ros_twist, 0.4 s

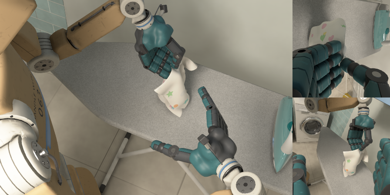R 460 -152 1205, -14 93 -34, 90 26 34, 156, tips 0 -96 181, 43 93 184, 14 93 184, -14 93 184, -43 93 184. L 554 121 1087, 39 -39 -83, 58 -59 56, 0, tips 0 11 178, 43 -10 183, 14 -10 183, -14 -10 183, -43 -10 183. Camera 113 -587 2240, 23 46 -86, 92 -38 5

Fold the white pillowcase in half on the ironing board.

right_twist: {linear: {x: 0.000, y: 0.000, z: 0.000}, angular: {x: 0.00, y: 0.00, z: 0.00}}
right_gripper: {position: 0.156}
right_thumb: {thumb_x: 0.000, thumb_y: 0.000, thumb_z: 0.000}
right_index: {index_x: 0.000, index_y: 0.000, index_z: 0.000}
right_middle: {middle_x: 0.000, middle_y: 0.000, middle_z: 0.000}
right_ring: {ring_x: 0.000, ring_y: 0.000, ring_z: 0.000}
right_little: {little_x: 0.000, little_y: 0.000, little_z: 0.000}
left_twist: {linear: {x: -0.071, y: 0.072, z: -0.087}, angular: {x: 0.00, y: 0.00, z: 0.00}}
left_gripper: {position: 0.000}
left_thumb: {thumb_x: 0.000, thumb_y: 0.000, thumb_z: 0.000}
left_index: {index_x: 0.000, index_y: 0.000, index_z: 0.000}
left_middle: {middle_x: 0.000, middle_y: 0.000, middle_z: 0.000}
left_ring: {ring_x: 0.000, ring_y: 0.000, ring_z: 0.000}
left_little: {little_x: 0.000, little_y: 0.000, little_z: 0.000}
